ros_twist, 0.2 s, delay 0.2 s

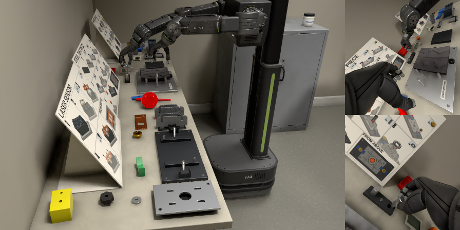R 707 42 71, 0 0 -100, 100 0 0, 8, tips 13 31 104, 18 53 105, 4 51 105, -10 46 102, -23 48 91. L 541 282 172, -5 -7 -100, -82 57 0, 57, tips 13 -4 104, 18 -74 106, 3 -74 105, -10 -75 102, -23 -75 92. Base. Camera 672 1728 644, -11 -88 -47, -99 13 0

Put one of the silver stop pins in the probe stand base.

right_twist: {linear: {x: -0.141, y: -0.039, z: 0.013}, angular: {x: 0.00, y: 0.00, z: 0.00}}
right_gripper: {position: 0.000}
right_thumb: {thumb_x: 0.000, thumb_y: 0.000, thumb_z: 0.000}
right_index: {index_x: 0.000, index_y: 0.000, index_z: 0.000}
right_middle: {middle_x: 0.000, middle_y: 0.000, middle_z: 0.000}
right_ring: {ring_x: 0.000, ring_y: 0.000, ring_z: 0.000}
right_little: {little_x: 0.000, little_y: 0.000, little_z: 0.000}
left_twist: {linear: {x: 0.000, y: 0.000, z: 0.000}, angular: {x: 0.00, y: 0.00, z: 0.00}}
left_gripper: {position: 0.058}
left_thumb: {thumb_x: 0.000, thumb_y: 0.000, thumb_z: 0.000}
left_index: {index_x: 0.000, index_y: 0.000, index_z: 0.000}
left_middle: {middle_x: 0.000, middle_y: 0.000, middle_z: 0.000}
left_ring: {ring_x: 0.000, ring_y: 0.000, ring_z: 0.000}
left_little: {little_x: 0.000, little_y: 0.000, little_z: 0.000}
cmd_vel: {linear: {x: 0.000, y: 0.000}, angular: {z: 0.00}}
